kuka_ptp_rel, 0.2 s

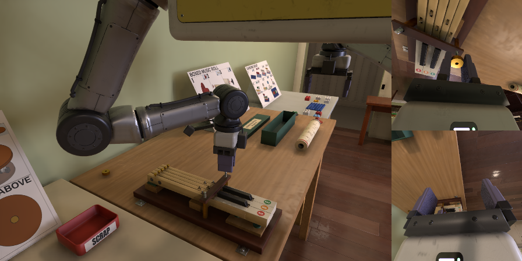R joints 48 3 -54 84 41 -110 57, 517 23 270, 0 0 -100, 0 -100 0, 94. L joints -22 28 -28 131 12 -98 144, 196 197 115, 0 0 -100, 96 26 0, 24. Torso joints 518. Camera -351 -65 455, 78 51 -37, 54 -84 -1

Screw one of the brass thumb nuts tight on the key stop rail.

R: PTP_REL {A1 -0.02, A2 0.07, A3 0.01, A4 0.07, A5 0.01, A6 -0.03, A7 -0.01}
L: PTP_REL {A1 -0.02, A2 -0.27, A3 -0.21, A4 -0.66, A5 -0.32, A6 0.56, A7 -0.10}
L: GRIP(19.7)
